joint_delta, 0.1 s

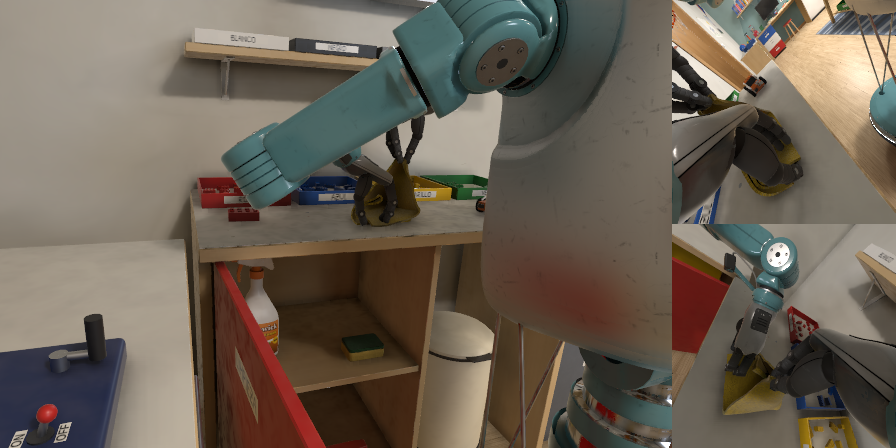R joints 101 11 -85 90 76 -59 19, 523 94 903, 0 0 -100, 47 88 0, 0, tips 15 38 125, 22 51 126, 6 49 126. L joints 51 46 -41 105 87 -74 -46, 478 171 780, 0 -5 -100, -8 100 -5, 35, tips 15 -22 125, 21 -72 126, 4 -72 126. Torso joints 192. Camera -318 554 1013, 90 -34 -27, -34 -94 5

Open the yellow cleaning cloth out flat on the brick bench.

Rt505536482i496476487m499488493 L499498499498498501499496t500496500i500503500m500503500
